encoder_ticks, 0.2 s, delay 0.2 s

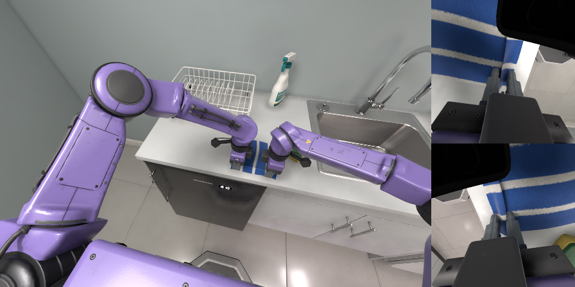R joints 88 36 79 100 58 94 129, 490 -110 13, 0 0 -100, 100 -4 0, 17. L joints 117 4 44 89 -38 -61 -15, 496 18 14, 0 0 -100, -100 4 0, 17. Torso joints 755. Camera 123 17 597, 61 14 -78, 23 -97 0
3054,2457,2949,3183,2711,3117,3510,17,3374,2094,2547,3055,1616,1356,1872,17,755

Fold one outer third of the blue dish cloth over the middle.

3049,2460,2947,3192,2707,3112,3519,11,3376,2094,2543,3065,1611,1365,1875,11,755
